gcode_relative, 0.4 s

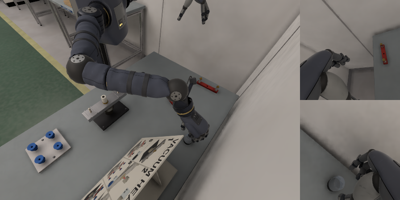R 609 -559 84, 0 0 -100, 93 -37 0, 38, tips 15 11 124, 15 83 126, 6 44 74, -10 41 66, -21 39 60. L 523 -84 313, 0 0 -100, -100 0 0, 96, tips 15 12 123, 21 -106 124, 4 -106 125, -13 -107 122, -28 -104 102. Base. Camera 487 -830 587, -12 61 -78, 97 23 3

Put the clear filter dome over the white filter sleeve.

T1 G91 G1 X2.3 Y0.3 Z-25.9 A0.0 B0.0 C0.0 S38.0
